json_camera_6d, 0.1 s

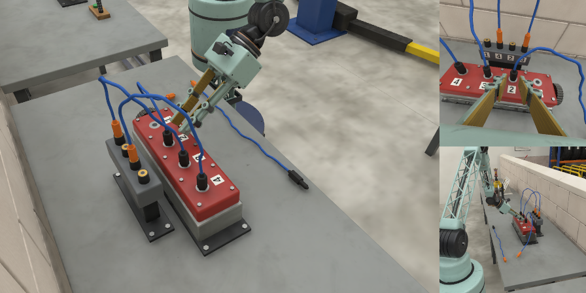R -95 -67 953, -64 76 14, -54 -58 61, 36. Camera 798, 0 -72 -70
{"arm": {"position": [-0.095, -0.067, 0.953], "rotation": [-0.543, -0.311, -0.780, -0.545, -0.576, 0.610], "gripper": 0.036}}

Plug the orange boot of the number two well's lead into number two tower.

{"arm": {"position": [-0.064, -0.105, 0.946], "rotation": [-0.544, -0.274, -0.793, -0.559, -0.587, 0.586], "gripper": 0.036}}
